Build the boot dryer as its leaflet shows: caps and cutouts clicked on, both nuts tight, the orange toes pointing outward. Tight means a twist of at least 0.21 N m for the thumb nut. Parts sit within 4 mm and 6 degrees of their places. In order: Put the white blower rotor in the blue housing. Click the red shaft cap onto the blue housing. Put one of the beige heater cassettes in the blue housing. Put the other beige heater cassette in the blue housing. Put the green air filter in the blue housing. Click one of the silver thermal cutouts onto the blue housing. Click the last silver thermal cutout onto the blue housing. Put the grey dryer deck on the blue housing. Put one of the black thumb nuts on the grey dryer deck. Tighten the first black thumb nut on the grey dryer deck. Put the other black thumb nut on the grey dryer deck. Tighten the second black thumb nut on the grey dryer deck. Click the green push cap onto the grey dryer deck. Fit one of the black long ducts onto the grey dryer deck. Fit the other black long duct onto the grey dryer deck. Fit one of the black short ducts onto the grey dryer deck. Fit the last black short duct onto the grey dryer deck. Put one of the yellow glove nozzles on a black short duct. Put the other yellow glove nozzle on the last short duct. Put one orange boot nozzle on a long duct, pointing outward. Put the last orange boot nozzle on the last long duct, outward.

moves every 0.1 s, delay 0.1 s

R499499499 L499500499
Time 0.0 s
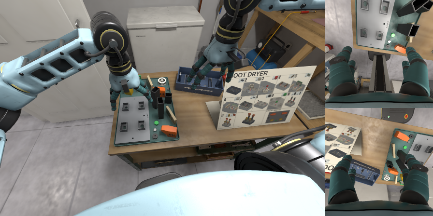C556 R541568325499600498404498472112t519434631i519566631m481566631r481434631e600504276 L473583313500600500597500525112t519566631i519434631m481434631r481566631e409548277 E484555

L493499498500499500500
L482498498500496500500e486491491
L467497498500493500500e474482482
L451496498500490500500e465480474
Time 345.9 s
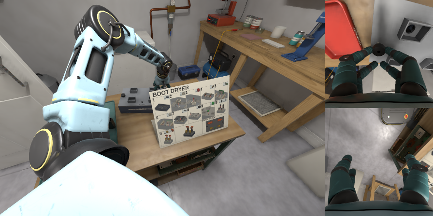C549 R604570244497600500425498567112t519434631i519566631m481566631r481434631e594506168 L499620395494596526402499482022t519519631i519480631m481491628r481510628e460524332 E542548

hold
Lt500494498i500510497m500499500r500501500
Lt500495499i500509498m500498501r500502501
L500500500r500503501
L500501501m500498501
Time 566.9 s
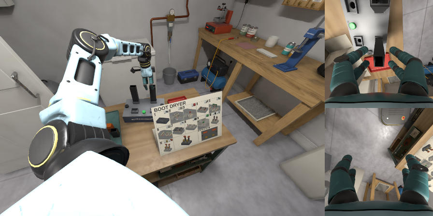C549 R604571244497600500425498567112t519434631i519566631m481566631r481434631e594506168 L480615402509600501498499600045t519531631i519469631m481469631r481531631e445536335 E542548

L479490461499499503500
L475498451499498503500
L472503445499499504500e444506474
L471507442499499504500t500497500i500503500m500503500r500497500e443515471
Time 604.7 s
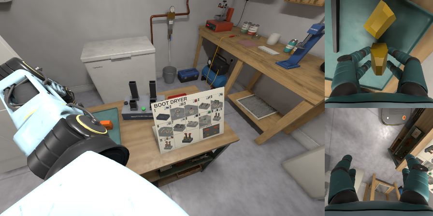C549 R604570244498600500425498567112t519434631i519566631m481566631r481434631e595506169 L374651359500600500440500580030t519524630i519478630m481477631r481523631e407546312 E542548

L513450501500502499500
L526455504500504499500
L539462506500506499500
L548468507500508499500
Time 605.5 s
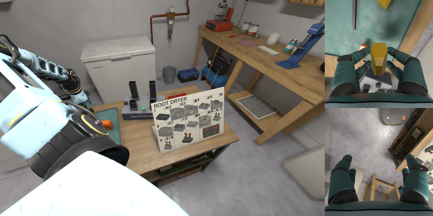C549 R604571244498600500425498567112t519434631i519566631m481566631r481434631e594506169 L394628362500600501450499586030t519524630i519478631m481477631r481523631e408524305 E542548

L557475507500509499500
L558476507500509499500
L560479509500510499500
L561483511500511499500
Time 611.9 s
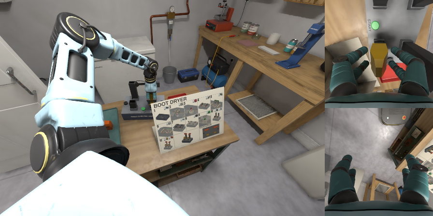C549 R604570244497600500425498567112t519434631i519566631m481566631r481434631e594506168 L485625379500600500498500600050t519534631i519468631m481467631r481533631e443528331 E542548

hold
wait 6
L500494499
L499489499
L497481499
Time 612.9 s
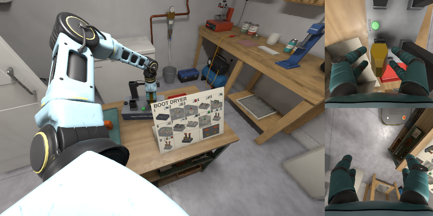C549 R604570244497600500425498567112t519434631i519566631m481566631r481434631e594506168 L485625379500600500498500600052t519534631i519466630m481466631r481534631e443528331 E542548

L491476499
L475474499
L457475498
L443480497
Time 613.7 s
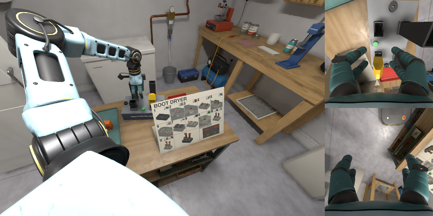C549 R604570244497600500425498567112t519434631i519566631m481566631r481434631e594506168 L465613379501600501498499600052t519534631i519466630m481466631r481534631e425525322 E542548

L431503495500502501500
L431505493500502501500
L431508489
L433512484500502501500
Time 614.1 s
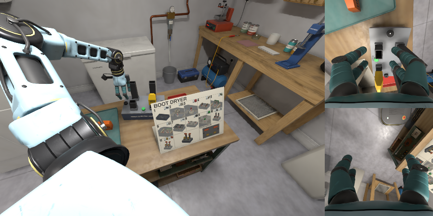C549 R604571244497600500425498567112t519434631i519566631m481566631r481434631e594506169 L444614378501600501500499600052t519534631i519466630m481466631r481534631e417523315 E542548

L435515479t500499500i500501500m500501500r500499500
L436517476500502501500t500495500i500507500m500508500r500493500
L437517473t500499500i500501500m500501500r500499500
L438517472500502501500t500494500i500509499m500510499r500490499
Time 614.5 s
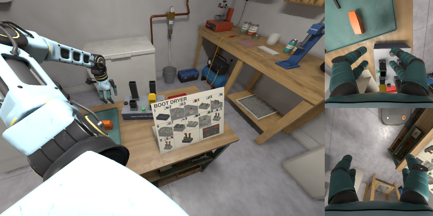C549 R604571244497600500425498567112t519434631i519566631m481566631r481434631e594506169 L423618373501600501502499600049t519533631i519467631m481467631r481533631e413522309 E542548

L438517471t500501500i500498500m500498500r500501500
L437517472r500502500
L437518473500501501500i500496501
L437518474500502501500
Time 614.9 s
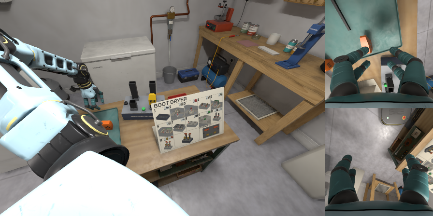C549 R604571244497600500425498567112t519434631i519566631m481566631r481434631e594506169 L404624365501600501504499600045t519531631i519470630m481470631r481529631e409522304 E542548

L438518474
L438518474
L439518474500501501500
L440520474500501501500
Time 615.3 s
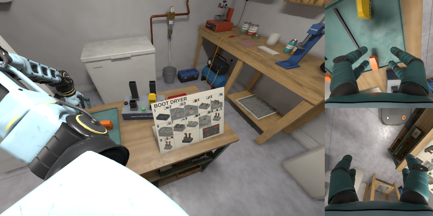C549 R604571244497600500425498567112t519434631i519566631m481566631r481434631e595506169 L384630357501600501506499600048t519532631i519468631m481468631r481532631e405527301 E542548

L443522475
L453522479500501501500
L466519485
L480512491
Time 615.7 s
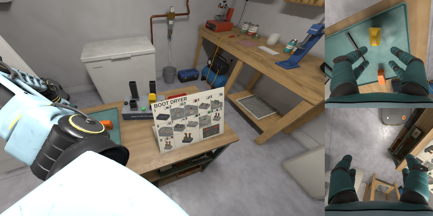C549 R604571244497600500425498567112t519434631i519566631m481566631r481434631e595507169 L367637350501600501507499600048t519532631i519468631m481468631r481532631e401535301 E542548

hold
hold
hold
hold
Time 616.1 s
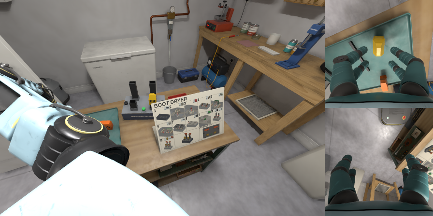C549 R604571244497600500425498567112t519434631i519566631m481566631r481434631e595507169 L361640348501600501507499600048t519532631i519468631m481468631r481532631e401539302 E542548

hold
L499504499500501500500
L498509498
L498518498
L498526498500501500500
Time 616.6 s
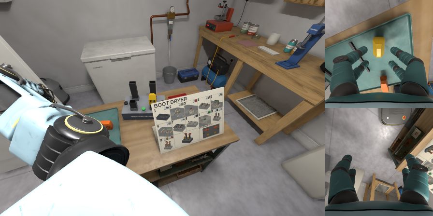C549 R604571244498600500425498567112t519434631i519566631m481566631r481434631e595506169 L361641348501600500508500600048t519532631i519468631m481468631r481532631e401540302 E542548

L499530498
L500531499
L501525500
L501519500500500501500
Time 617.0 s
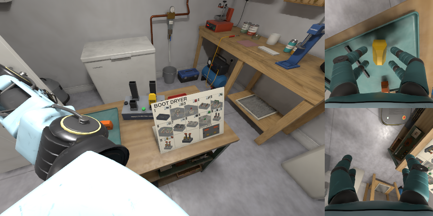C549 R604571244497600500425498567112t519434631i519566631m481566631r481434631e595506169 L361650347501600500508500600048t519532631i519468631m481468631r481532631e402547305 E542548

hold
L500505499
hold
hold
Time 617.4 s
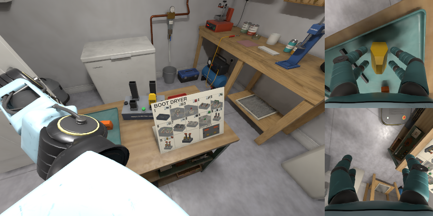C549 R604571244497600500425498567112t519434631i519566631m481566631r481434631e595507169 L361655347501600500508500600048t519532631i519468631m481468631r481532631e403551308 E542548

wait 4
L501499499
hold
hold
hold
L501500499t500499500i500502500m500502500r500498500
Lt500495500i500508499m500507499r500493499
L501501499t500490500i500510500m500510500r500490500
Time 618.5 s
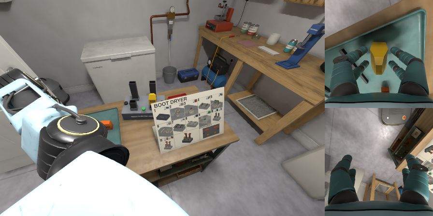C549 R604571244498600500425498567112t519434631i519566631m481566631r481434631e595506169 L361655347500600500508500600048t519532631i519468631m481468631r481532631e403551308 E542548

Lt500497500i500504499m500504500r500496500
Lt500493499i500510498m500510498r500490498
Lt500500501i500501500m500500501r500500501
Lt500495499i500507499m500506499r500493499
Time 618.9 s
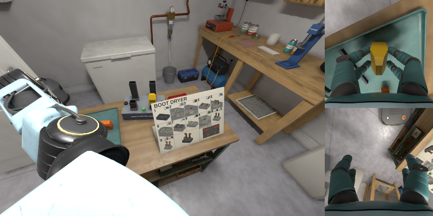C549 R604571244498600500425498567112t519434631i519566631m481566631r481434631e595506169 L361656348500600500508500600034t519526631i519476630m481475630r481525630e404551308 E542548

Lt500492498i500512497m500512497r500488497
Lt500489497i500516495m500517495r500484495
Lm500516495
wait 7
L501496498
L501492498
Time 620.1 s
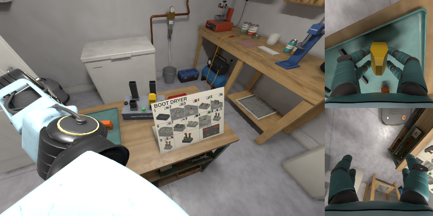C549 R604571244498600500425498567112t519434631i519566631m481566631r481434631e595506169 L361656348500600500508500600030t519523630i519477630m481477631r481523631e404552308 E542548

L501484498
L502476499
L509466502
L519459505
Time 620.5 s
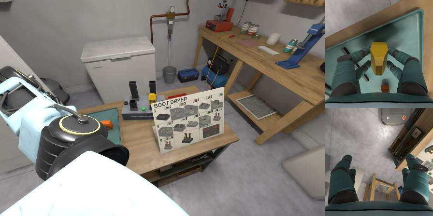C549 R604571244498600500425498567112t519434631i519566631m481566631r481434631e595506169 L361652347500600500508500600030t519523630i519477630m481477631r481523631e402548306 E542548

L534459511500499500500
L547462515
L554467519500499500500
L557469521500499499500
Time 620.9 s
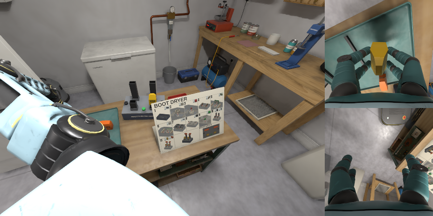C549 R604571244498600500425498567112t519434631i519566631m481566631r481434631e595506169 L369640350500600500508500600030t519523630i519477630m481477631r481523630e402536302 E542548

L558471520500498499500
L559471519
L559471518
L559472518500498499500
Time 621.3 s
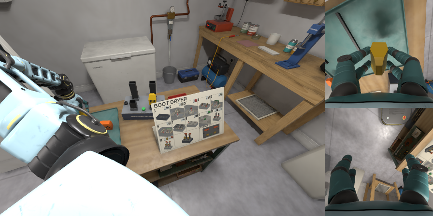C549 R604571244498600500425498567112t519434631i519566631m481566631r481434631e595506169 L387631357499600500506500600030t519523630i519477630m481477631r481523630e406526302 E542548

L559475519500498499500
L560479520500497499500
L561482521
L562485520500497499500
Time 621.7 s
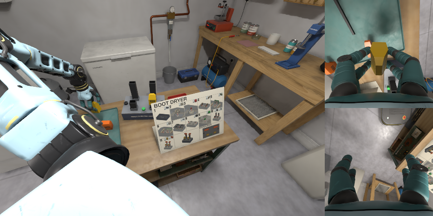C549 R604571244498600500425498567112t519434631i519566631m481566631r481434631e594506169 L405623363499600500504500600030t519523630i519477630m481477631r481523630e410520304 E542548

L561486520500497499500
L560487520500497499500
L561487521500497499500
L562487520500497499500
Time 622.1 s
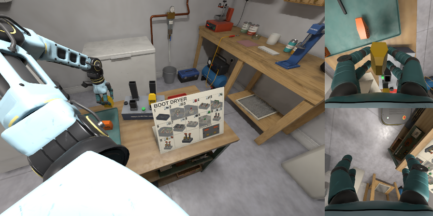C549 R604571244498600500425498567112t519434631i519566631m481566631r481434631e594506169 L424619370499600500501500600030t519523630i519477630m481477631r481523630e415518309 E542548

L563492517
L561499512
L551504508501499499500
L538506505
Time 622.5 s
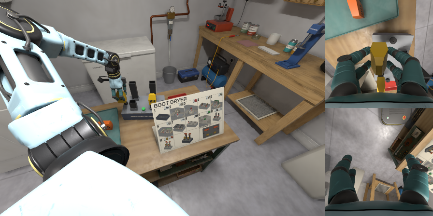C549 R604571244498600500425498567112t519434631i519566631m481566631r481434631e594506169 L443616376499600500499500600030t519523630i519477630m481477631r481523630e420521316 E542548

L523505502
hold
hold
hold
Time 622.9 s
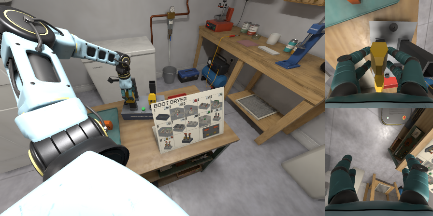C549 R604571244498600500425498567112t519434631i519566631m481566631r481434631e594506168 L453618377500600500498500600030t519523630i519477630m481477631r481523630e422523319 E542548

hold
L502500500
L504501501
L505502502
L504502501
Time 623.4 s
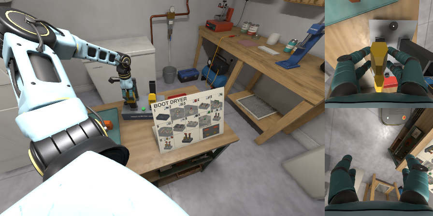C549 R604571244497600500425498567112t519434631i519566631m481566631r481434631e594506169 L454618378500600500498500600030t519523630i519477630m481477631r481523630e423524320 E542548

L502502500
L501502499
L501503499
L500504499
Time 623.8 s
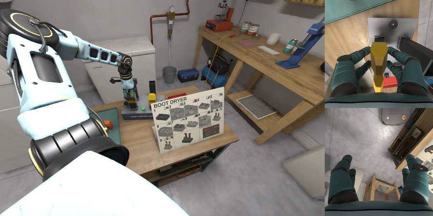C549 R604571244497600500425498567112t519434631i519566631m481566631r481434631e594506168 L455619378500600500498500600030t519523630i519477630m481477631r481523630e423525321 E542548

L500504499
L500504499
L500506499
L500508498
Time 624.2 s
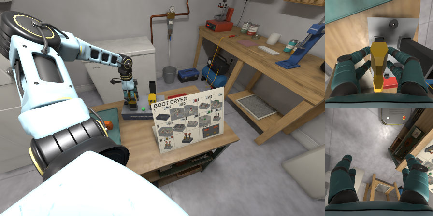C549 R604571244497600500425498567112t519434631i519566631m481566631r481434631e594506168 L455621378500600500498500600030t519523630i519477630m481477631r481523630e423526321 E542548

L501510498500500499500
L500510499
L500508499
L500507499
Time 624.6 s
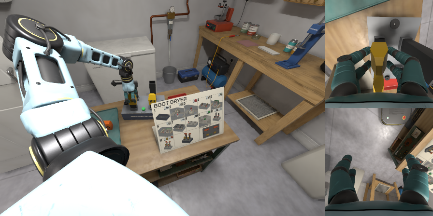C549 R604571244497600500425498567112t519434631i519566631m481566631r481434631e594506168 L455624378501600500498500600030t519523630i519478630m481477631r481523631e423527322 E542548

L500504498
hold
hold
hold
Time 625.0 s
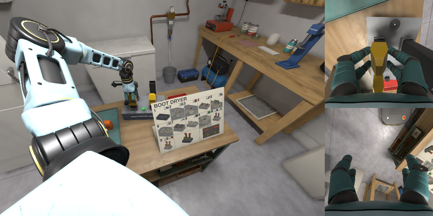C549 R604571244498600500425498567112t519434631i519566631m481566631r481434631e594506169 L455625379501600500498500600029t519523630i519478630m481477630r481523631e423528323 E542548

L500501498
L499500498
hold
hold
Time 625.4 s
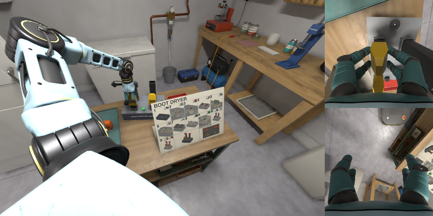C549 R604571244497600500425498567112t519434631i519566631m481566631r481434631e594506169 L455625379501600500498500600029t519523630i519478630m481477630r481523631e423528323 E542548

hold
L500500498t500494499i500511497m500511497r500488497
Lt500498499i500504499m500504499r500496499
Lt500501500i500499500m500499500r500501500
Lt500503500i500497500m500497500r500503500
Lt500505500i500495500m500495500r500505500
Lt500510500i500489500m500489500r500510500
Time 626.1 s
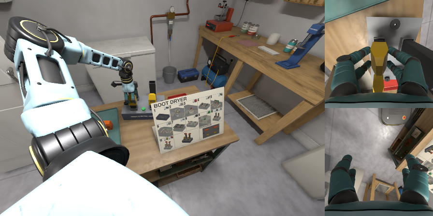C549 R604571244497600500425498567112t519434631i519566631m481566631r481434631e594506169 L455625378501600500498500600033t519525631i519476630m481476631r481525631e423528322 E542548

Lt500508500i500491500m500491500r500508500
Lt500505500m500494500
hold
hold
